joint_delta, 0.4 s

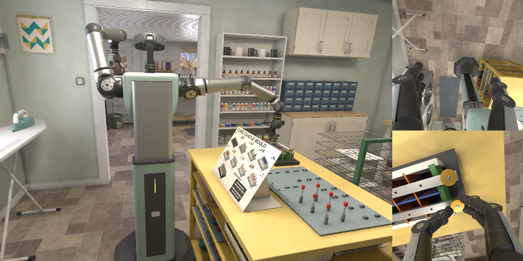R joints 36 103 -91 45 -53 44 60, 80 -875 945, 0 1 -100, 98 -21 0, 16, tips 0 -17 144, 23 13 145, 0 17 146, -23 80 144. L joints 159 15 -144 84 -83 66 -142, 506 225 1360, 0 0 -100, 0 -100 0, 126, tips 0 76 145, 23 -74 147, 0 -74 147, -23 -74 147. Torso joints 786. Base. Camera -1354 72 1432, 94 -24 -26, -24 -97 3

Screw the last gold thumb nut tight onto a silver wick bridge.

R570496477482447473667484t500509497i500494498m500490497r500498501 B500500500
